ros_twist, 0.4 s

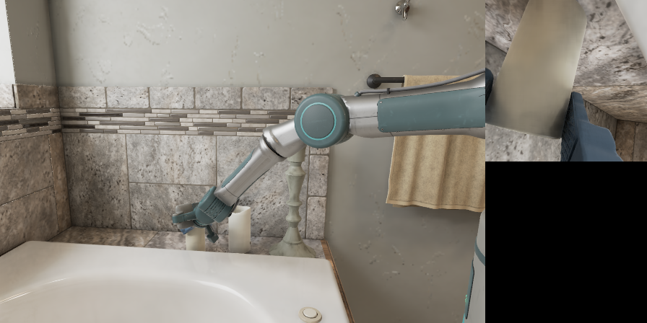R 908 183 42, 82 -6 -57, 7 100 0, 66. Camera 29 647 461, 77 -61 -19, -62 -78 1

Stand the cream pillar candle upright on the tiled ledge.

twist: {linear: {x: 0.001, y: 0.001, z: -0.002}, angular: {x: 0.00, y: 0.00, z: 0.00}}
gripper: {position: 0.082}
